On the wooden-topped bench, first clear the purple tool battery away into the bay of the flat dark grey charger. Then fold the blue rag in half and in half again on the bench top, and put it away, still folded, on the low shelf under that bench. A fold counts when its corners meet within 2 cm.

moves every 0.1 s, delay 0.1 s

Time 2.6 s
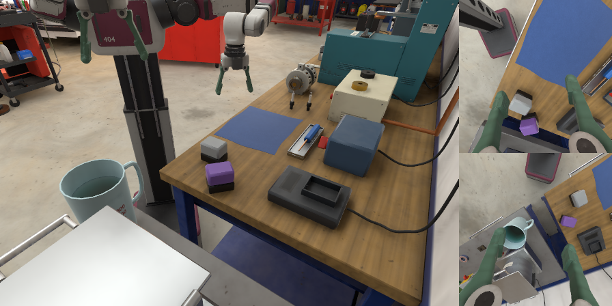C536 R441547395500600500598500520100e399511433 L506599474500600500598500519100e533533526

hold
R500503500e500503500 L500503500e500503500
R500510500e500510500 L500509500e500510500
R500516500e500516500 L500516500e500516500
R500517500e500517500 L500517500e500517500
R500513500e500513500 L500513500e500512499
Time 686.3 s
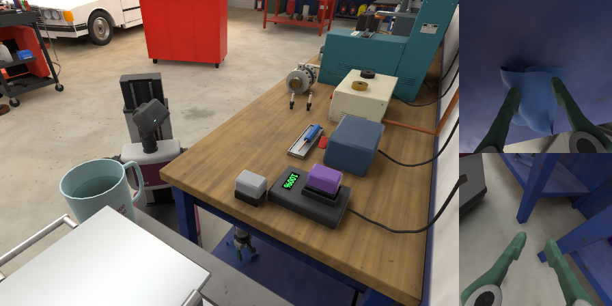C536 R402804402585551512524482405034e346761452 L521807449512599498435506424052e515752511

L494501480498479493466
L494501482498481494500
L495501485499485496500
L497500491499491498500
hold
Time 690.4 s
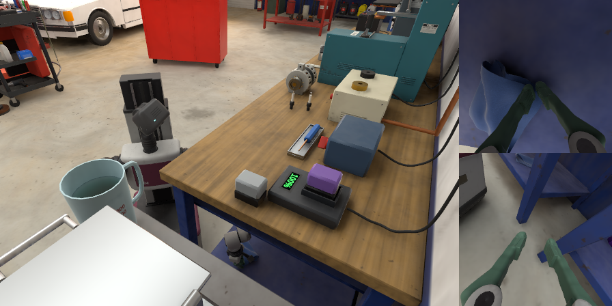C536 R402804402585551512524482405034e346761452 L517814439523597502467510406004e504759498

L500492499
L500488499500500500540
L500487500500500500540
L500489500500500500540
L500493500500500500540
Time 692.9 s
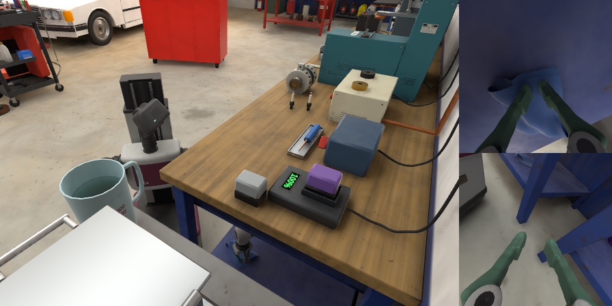C536 R402804402585551512524482405034e346761452 L519813446504600503410505456014e511755504

hold
hold
hold
L500500500500500500500
hold
L500501500
hold
L500500500
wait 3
L500500500500500500510
hold
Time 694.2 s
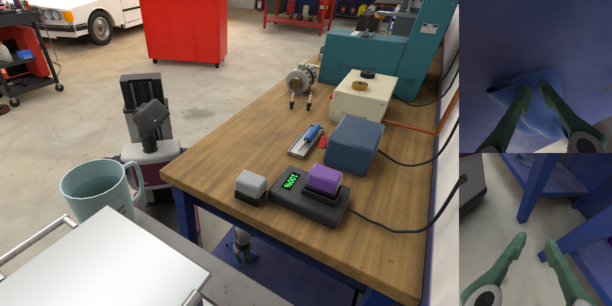C536 R402804402585551512524482405034e346761452 L519813446504600503410505456014e511755504

hold
hold
hold
hold
L500501500500500500510
L502502501
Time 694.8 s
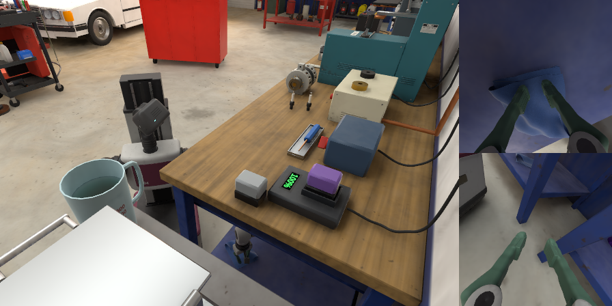C536 R402804402585551512524482405034e346761452 L519813446504600502410505456028e511754504

L504503503500500499516
L505503503
L505503503501500500516
L505503503
L505503503500500500516
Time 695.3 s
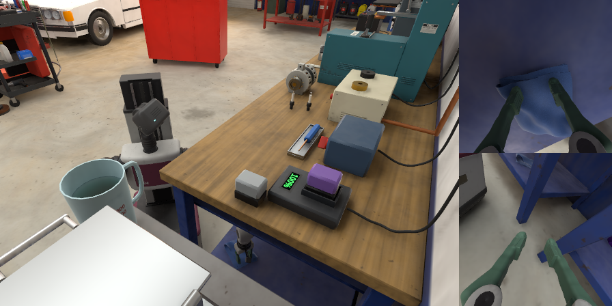C536 R402804402585551512524482405034e346761452 L522813447504600503410505456054e512753505

L505504503
L506503504501499499514
L506504504
L505504504
L505504504500500500500
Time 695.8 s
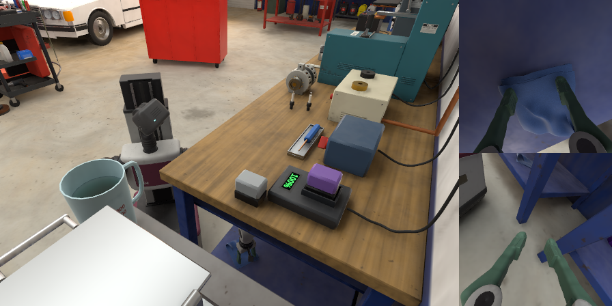C536 R402804402585551512524482405034e346761452 L524813448505600503411505456071e514752506

L505504503
hold
hold
hold
L501502502503500495500
L501499502506500489500
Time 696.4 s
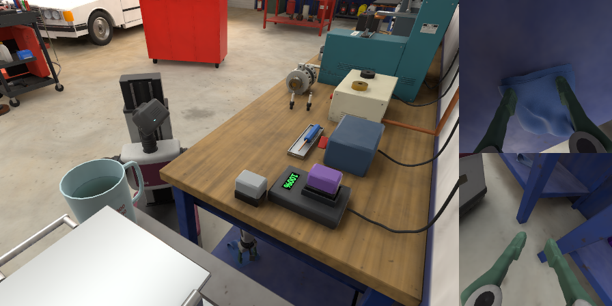C536 R402804402585551512524482405034e346761452 L525812449505600503410506456071e514752506

L500498501507500487500
L500497500507500488500
L500496500504500492500
L500494501
L500488501
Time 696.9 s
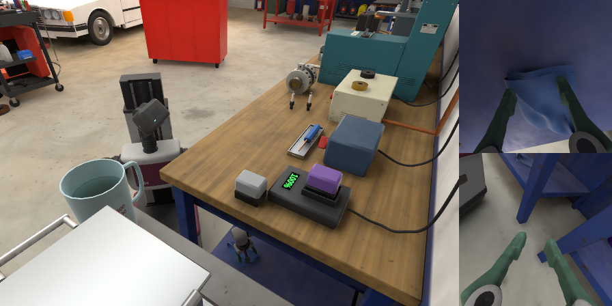C536 R402804402585551512524482405034e346761452 L525810449523597511413525457072e510755503

L500485500
L500490500
hold
hold
hold
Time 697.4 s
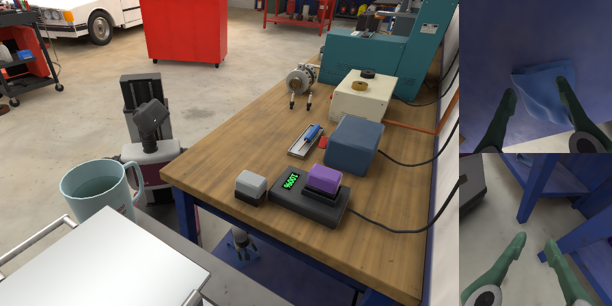C536 R402804402585551512524482405034e346761452 L525805449523597511413526457072e512753503

L496502497500500502460
L492503495499500504460
L491504495498500505460
L491504495497500505500
L491504495497500504500
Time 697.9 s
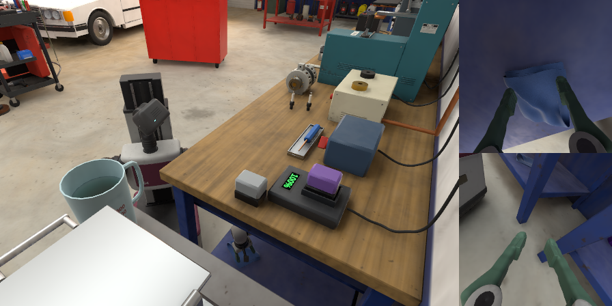C536 R402804402585551512524482405034e346761452 L522807447518598510412520457072e511754502

L491505495498500504460
L490505495498500505460
L490504495497500505461
L491504495497500504500
L491505495498500504500
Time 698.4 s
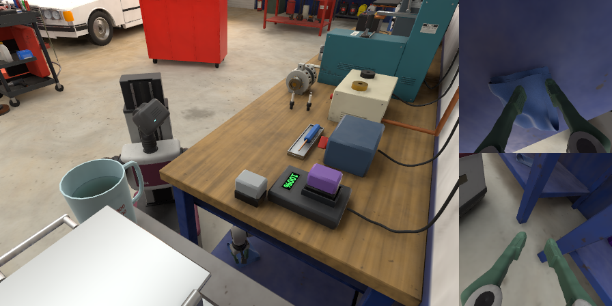C536 R402804402585551512524482405034e346761452 L516809444508600504411509456027e510755502

L494508497499500503500
L497510498
L499509500
L500506500
L500503500
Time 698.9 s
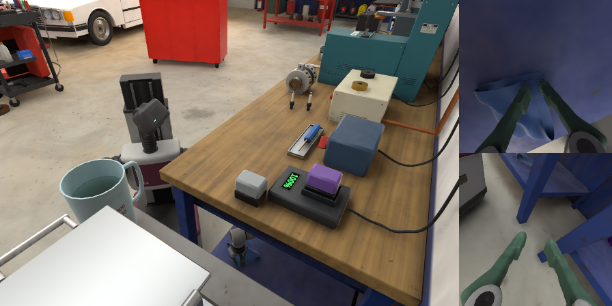C536 R402804402585551512524482405034e346761452 L514814443506600504410507456015e508757501

L500502500
hold
hold
hold
L500502500500500500493
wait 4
L500501501500500501497
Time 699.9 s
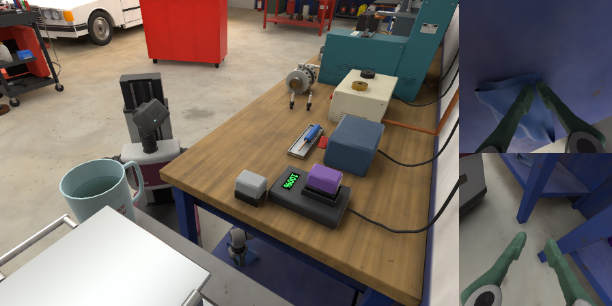C536 R402804402585551512524482405034e346761452 L514814443506600503410507456006e508757501

hold
L500501500500499500506
L499501500
L497502499
L496502498
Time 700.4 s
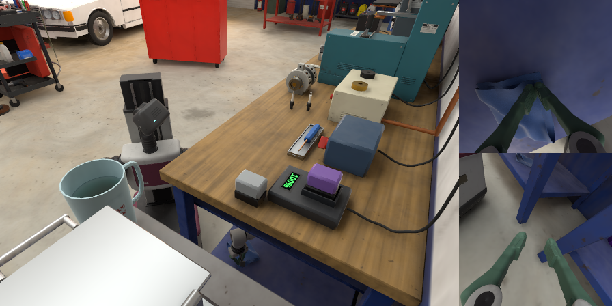C536 R402804402585551512524482405034e346761452 L514814443505600503411506455000e508757501

hold
hold
hold
L500499500
L500496501500501500535
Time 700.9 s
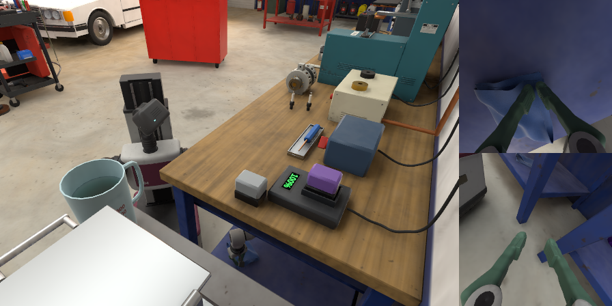C536 R402804402585551512524482405034e346761452 L513814443506600503411506455005e507757501

L499492502
L498490503
L498490505
L498491505
L498494504
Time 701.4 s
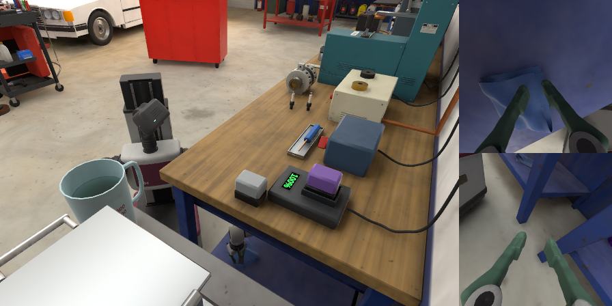C536 R402804402585551512524482405034e346761452 L512809445506600503410507456032e509756503

L498498503
hold
L500500500
hold
hold
L496486502
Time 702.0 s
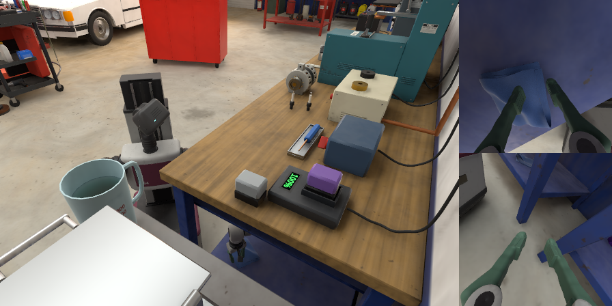C536 R402804402585551512524482405034e346761452 L512808445506600503410506456040e509756503

L490474505498502501500
L480480506492508502500
L471493507487514504500
L465499509485517505500
L461499510484517506500
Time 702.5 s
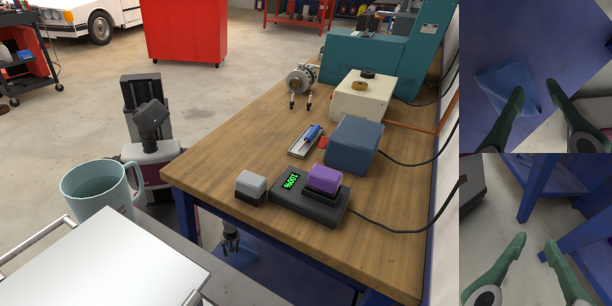C536 R402804402585551512524482405034e346761452 L502800448501599489405498470040e511755511

L459498511483517506500
L457497512483516506500
L455496513482515506500
L453494515480514507500
L452490518480511507500
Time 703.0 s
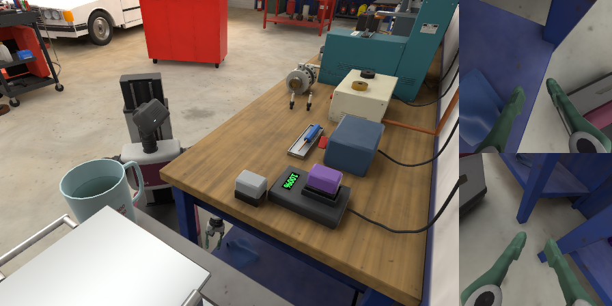C536 R402804402585551512524482405034e346761452 L478799455484590459401484503040e503759532

L452486520480508507500
L454483521482502507500
L458481522485497508500
L468481520489494507500
L479483515492492505500
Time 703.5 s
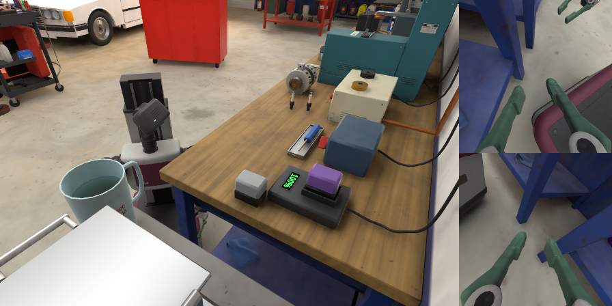C536 R402804402585551512524482405034e346761452 L452789468472568432404474514040e466756565

L489490508496495503500
hold
hold
L500501500500500501500
hold
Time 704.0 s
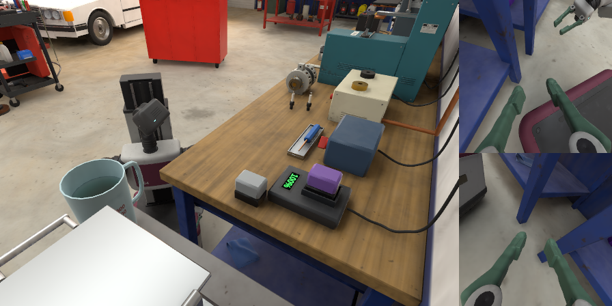C536 R402804402585551512524482405034e346761452 L449786470473564428405472511040e455752569

L500500500
hold
R500498500 L500498500
R500495500e500495500 L500495500e499495500
R500492500e500491500 L500492500e498491500
R500489500e500488500 L500489500e499488500
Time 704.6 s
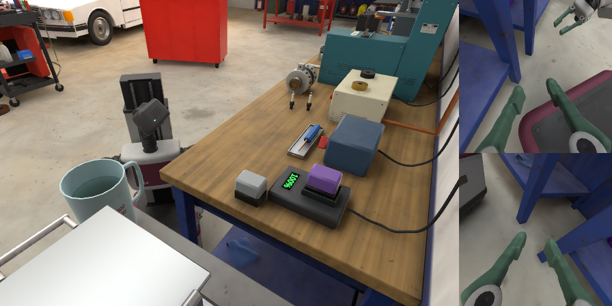C536 R402803402585551512524482405034e346759452 L449785470473564428405472510040e455750569

R500486500e500486500 L500486500e500486500
R500483500e500483500 L500483500e500482500
R500481500e500481500 L500481500e500480500
R500478500e499480500 L500478500e502479501
R500475500e499480501 L500475500e505479501
